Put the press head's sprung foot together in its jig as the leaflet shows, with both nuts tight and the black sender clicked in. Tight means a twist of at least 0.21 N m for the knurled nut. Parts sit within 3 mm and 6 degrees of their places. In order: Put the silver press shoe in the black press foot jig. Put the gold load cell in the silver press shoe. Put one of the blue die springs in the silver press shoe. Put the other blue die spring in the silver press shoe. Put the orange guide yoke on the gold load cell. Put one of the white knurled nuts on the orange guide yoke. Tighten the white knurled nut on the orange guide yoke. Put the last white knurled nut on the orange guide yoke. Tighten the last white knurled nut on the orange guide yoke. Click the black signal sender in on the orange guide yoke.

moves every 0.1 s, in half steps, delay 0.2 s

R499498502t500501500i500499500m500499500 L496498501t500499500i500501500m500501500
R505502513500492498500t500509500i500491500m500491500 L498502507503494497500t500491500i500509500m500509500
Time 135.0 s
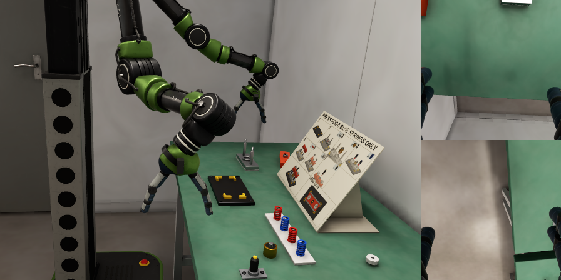C518 R489607450500600500599500514126t500425646i512574647m488574647e452543520 L548607668500600500401500486126t500575645i512426647m488426647e485520660

R516508529501480498500t500512500i500488500m500488500 L497510519511486493500t500488500i500512500m500512500
R531516556505462495500t500511499i500489499m500489499 L494520534519470487500t500489500i500511500m500511500
R542524584506442492500t500510499i500490499m500490499 L492528549526456481500t500489500i500511500m500511500
R548528610506424490500t500511500i500489500m500489500 L485532564533442475500t500489500i500511500m500511500
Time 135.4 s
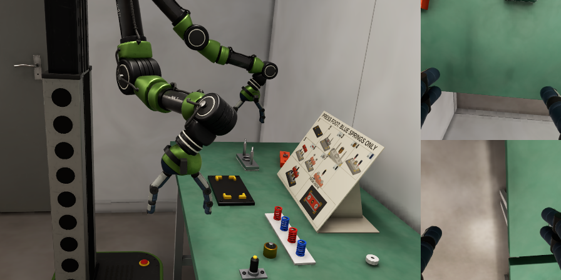C518 R491608453501600501598499521111t500435646i512563647m488563647e452544521 L549608670502600504402503481112t500565646i512436647m488436647e485521660

R550530632508408490500t500512500i500488500m500488500 L477534574538428472500t500489500i500511500m500511500
R542526642506400490500t500512500i500488500m500488500 L467530574538420470500t500489500i500511500m500511500
R531522647506396492500t500512500i500488500m500488500 L460526570536414470500t500497500i500502500m500502500
R518516644505396495500t500512500i500488500m500488500 L450520562531412469500t500485499i500511500m500511500
